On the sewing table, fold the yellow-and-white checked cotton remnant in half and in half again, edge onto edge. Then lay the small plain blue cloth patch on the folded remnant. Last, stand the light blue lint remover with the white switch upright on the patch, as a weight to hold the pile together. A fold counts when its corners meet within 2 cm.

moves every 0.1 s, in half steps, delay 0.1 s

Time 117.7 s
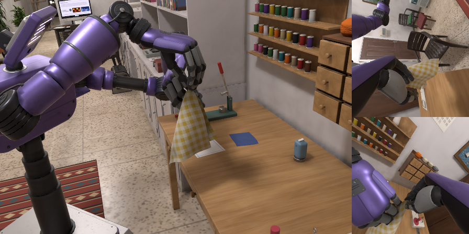C525 R504596526524597498597476492000t524572719i537593721m507594720r478588713l451591691e366587462 L508630549556571457560501580045t527454718i536383719m507382719r478381713l452378691e467655686

hold
hold
hold
hold
hold
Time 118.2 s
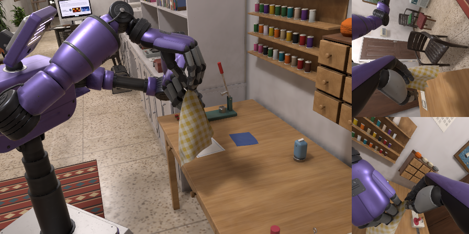C525 R504596526524597498597476492000t524572719i537593721m507594720r478588713l451591691e366587462 L508630549556571457560501580045t527454718i536383719m507382719r478381713l452378691e467655686

hold
hold
L483478511
L469458525499498501500
L458448538490492507500
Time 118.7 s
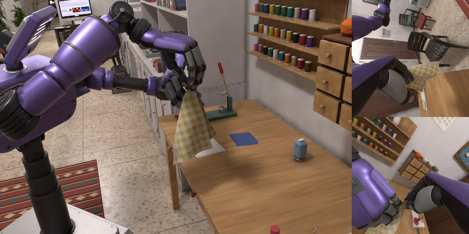C525 R505596526524597498597476492000t523572719i537593721m507594720r478588713l451591691e366587462 L507627550556571457560501580045t527454718i536383719m507382719r478381713l452378691e467654687

R494498503 L461460543480486514500
L477484539476484518500
L492506530473484521500
L501520521473484521500
L503522520474482519500
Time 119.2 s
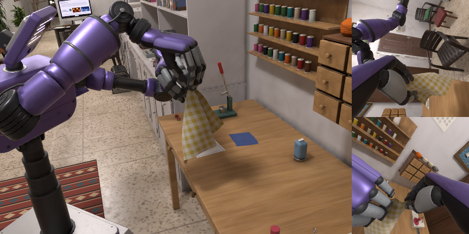C525 R504596526524597498597476492000t523572719i537593721m507594720r478588713l451591691e366587462 L500621559552569450547525585045t527454718i536383719m507382719r478381713l452378691e463661698

L501520521474482519500
L500520523474482519500
L501522521474482519500
L501522521476482518500
L500522520476482518500
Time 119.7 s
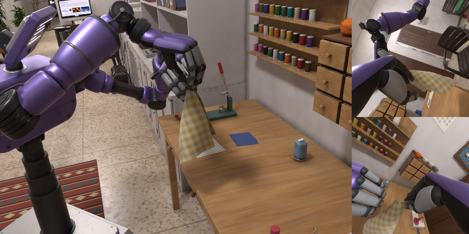C525 R504596526524597498597476492000t523572719i537593721m507594720r478588713l451591691e366587462 L500626564549565442525554581045t527454718i536383719m507382719r478381713l452378691e451679710

L500522520476482518500e452572496
L500524520477482519500e449574488
L501524518477482519500e449572482
L500522517476482518500
L498522518476480518500
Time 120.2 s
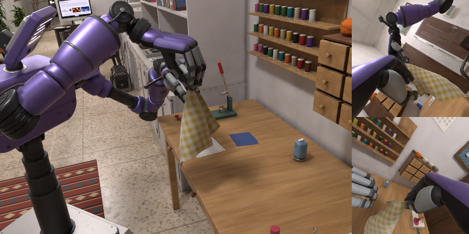C525 R504596526524597498597476492000t523572719i537593721m507594720r478588713l451591691e366586462 L501630570547558434500575566045t527454718i536383719m507382719r478381713l452378691e435699713

L498522518477480519500
L497524517478482521500
L500524514478484521500
L501522513478486524500e444560431
L503522509478488527500e452552427
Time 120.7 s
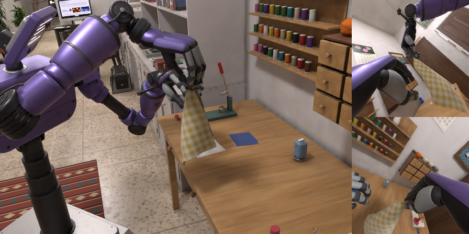C525 R504596526524597498597476492000t523572719i537593721m507594720r478588713l451591691e366587462 L501635574547551428475586545045t527454718i536383719m507382719r478381713l452378691e417719705

L503524506480492528500e460542433
L503524503480494528500
L504522501481496529500
L504522499481496529500
L504522499481498529500
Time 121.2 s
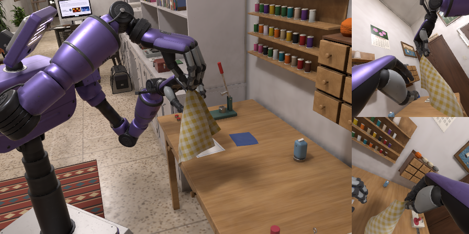C525 R504596526524597498597476492000t523572719i537593721m507594720r478588713l451591691e366587462 L502640575538547420450583525045t527454718i536383719m507382719r478381713l452378691e403731690

L503524500481498529500
L504524501481496529500
L503524500481496529500e477512459
L503522497481496529500e485506484
L503522500481496529500e489504497
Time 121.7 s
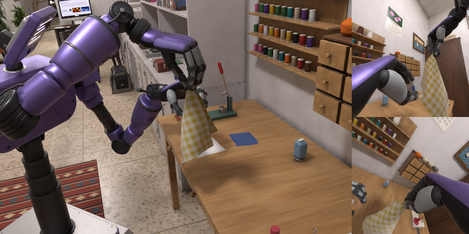C525 R504596526524597498597476492000t523572719i537593721m507594720r478588713l451591691e366587462 L503646575527540412428569509045t527454718i536383719m507382719r478381713l452378691e393736678

L501524501480496528500e487506498
L501524501480496528500e487506496
L501522499480494528500e487504493
L501522499480494528500e487504490
L500522500480494528500e489504489
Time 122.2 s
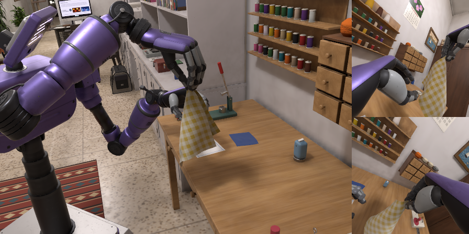C525 R504596526524597498597476492000t523572719i537593721m507594720r478588713l451591691e366587462 L504651575521528406411546494045t527454718i536383719m507382719r478381713l452378691e386739679

L500524500481494529500e490504487
L500524500483494528500e490502487
L500522497481496527500e492502486
L500522497481496527500e493502487
L499522499483494525500e499500493
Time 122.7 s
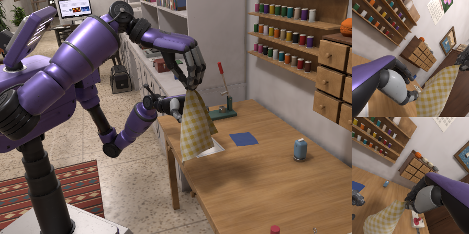C525 R504596526524597498597476492000t523572719i537593721m507594720r478588713l451591691e366587462 L504656574520514403403518483045t527454718i536383719m507382719r478381713l452378691e379741677

L499516499486494522500e504500501
L499512499490496515500e513498502
L499508499494500511500e516496502
Le517496500
hold
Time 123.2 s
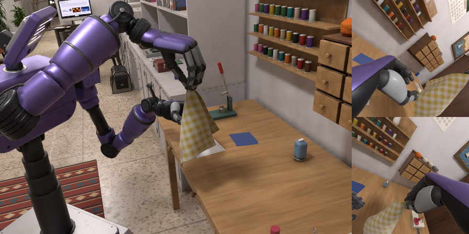C525 R504596526524597498597476492000t523572719i537593721m507594720r478588713l451591691e366587462 L505659574522506403402499478045t527454718i536383719m507382719r478381713l452378691e376742677

L497502500501500499500
hold
L497500500
hold
hold
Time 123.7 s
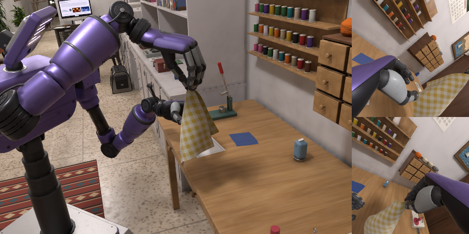C525 R504596526524597498597476492000t523572719i537593721m507594720r478588713l451591691e366587462 L505659574522507403402500478045t527454718i536383719m507382719r478381713l452378691e376742678

hold
hold
hold
hold
hold
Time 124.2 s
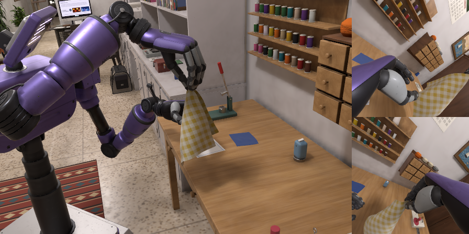C525 R504596526524597498597476492000t523572719i537593721m507594720r478588713l451591691e366587462 L505659574522507403402500478045t527454718i536383719m507382719r478381713l452378691e376742678

hold
hold
hold
hold
hold
hold
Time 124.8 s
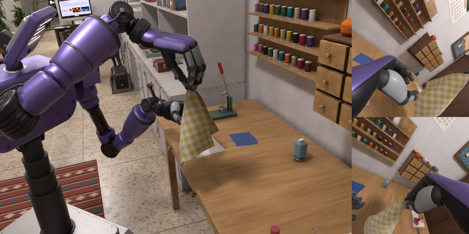C525 R504596526524597498597476492000t523572719i537593721m507594720r478588713l451591691e366587462 L505659574522507403402500478045t527454718i536383719m507382719r478381713l452378691e376742678

hold
hold
hold
hold
hold
hold
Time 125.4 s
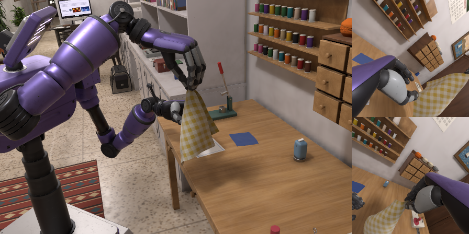C525 R504596526524597498597476492000t523572719i537593721m507594720r478588713l451591691e366587462 L505659574522507403402500478045t527454718i536383719m507382719r478381713l452378691e376742678

hold
hold
hold
hold
hold
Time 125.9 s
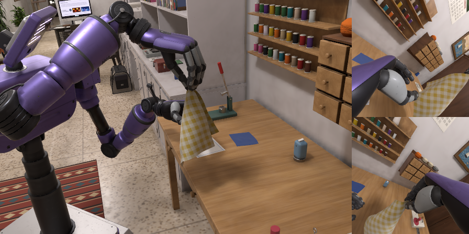C525 R504596526524597498597476492000t523572719i537593721m507594720r478588713l451591691e366587462 L505659574522507403402500478045t527454718i536383719m507382719r478381713l452378691e376742678

hold
hold
hold
hold
hold
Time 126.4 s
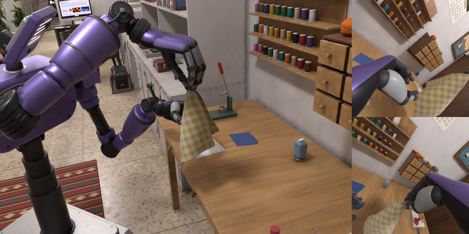C525 R504596526524597498597476492000t523572719i537593721m507594720r478588713l451591691e366587462 L505659574522507403402500478045t527454718i536383719m507382719r478381713l452378691e376742678

hold
hold
hold
hold
hold
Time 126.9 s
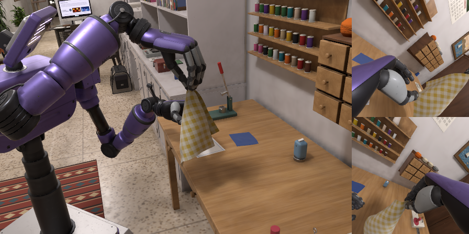C525 R504596526524597498597476492000t523572719i537593721m507594720r478588713l451591691e366587462 L505659574522507403402500478045t527454718i536383719m507382719r478381713l452378691e376742678

hold
hold
hold
hold
hold
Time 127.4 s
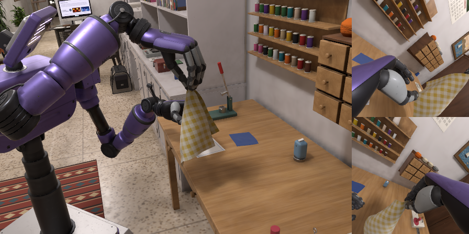C525 R504596526524597498597476492000t523572719i537593721m507594720r478588713l451591691e366587462 L505659574522507403402500478045t527454718i536383719m507382719r478381713l452378691e376742678

hold
hold
hold
hold
hold
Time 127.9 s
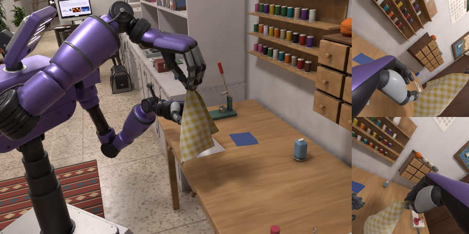C525 R504596526524597498597476492000t523572719i537593721m507594720r478588713l451591691e366587462 L505659574522507403402500478045t527454718i536383719m507382719r478381713l452378691e376742678

hold
hold
hold
hold
hold
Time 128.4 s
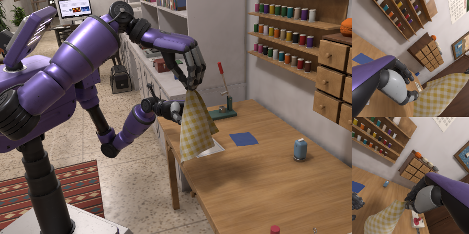C525 R504596526524597498597476492000t523572719i537593721m507594720r478588713l451591691e366587462 L505659574522507403402500478045t527454718i536383719m507382719r478381713l452378691e376742678

hold
hold
hold
hold
hold
